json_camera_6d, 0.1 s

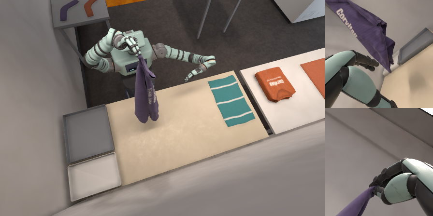R -100 -216 627, 59 80 -9, 13 -20 -97, 0, tips 11 43 101, 20 47 105, 5 45 104. L 214 -233 1237, -42 58 70, 67 -32 67, 81, tips 13 10 103, 18 -89 104, 3 -90 105. Base. Camera 1430, 3 -34 -94
{"right": {"position": [-0.100, -0.216, 0.627], "rotation": [0.797, -0.560, 0.227, 0.132, -0.204, -0.970], "gripper": 0.000, "thumb": [0.011, 0.043, 0.101], "index": [0.020, 0.047, 0.105], "middle": [0.005, 0.045, 0.104]}, "left": {"position": [0.214, -0.233, 1.237], "rotation": [-0.606, -0.753, 0.255, 0.674, -0.317, 0.667], "gripper": 0.081, "thumb": [0.013, 0.010, 0.103], "index": [0.018, -0.089, 0.104], "middle": [0.003, -0.090, 0.105]}, "base": [0.000, 0.000, 0.000]}

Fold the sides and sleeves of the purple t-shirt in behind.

{"right": {"position": [-0.099, -0.217, 0.630], "rotation": [0.786, -0.573, 0.233, 0.140, -0.202, -0.969], "gripper": 0.000, "thumb": [0.016, 0.065, 0.087], "index": [0.016, 0.025, 0.093], "middle": [0.004, 0.037, 0.100]}, "left": {"position": [0.214, -0.232, 1.237], "rotation": [-0.606, -0.753, 0.255, 0.674, -0.317, 0.667], "gripper": 0.081, "thumb": [0.013, 0.010, 0.103], "index": [0.018, -0.089, 0.104], "middle": [0.003, -0.089, 0.105]}, "base": [0.000, 0.000, 0.000]}
